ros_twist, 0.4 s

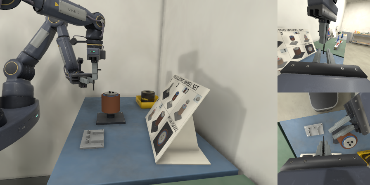R 473 -66 256, 0 0 -100, 7 100 0, 4. L 447 -24 228, 45 -89 0, -89 -45 0, 18. Base. Camera 520 -819 363, 19 96 -23, 98 -19 4

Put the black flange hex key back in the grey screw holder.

right_twist: {linear: {x: -0.001, y: -0.001, z: 0.000}, angular: {x: 0.00, y: 0.00, z: 0.03}}
right_gripper: {position: 0.000}
left_twist: {linear: {x: 0.006, y: -0.013, z: 0.002}, angular: {x: 0.00, y: 0.00, z: 0.00}}
left_gripper: {position: 0.018}
cmd_vel: {linear: {x: 0.000, y: 0.000}, angular: {z: 0.000}}
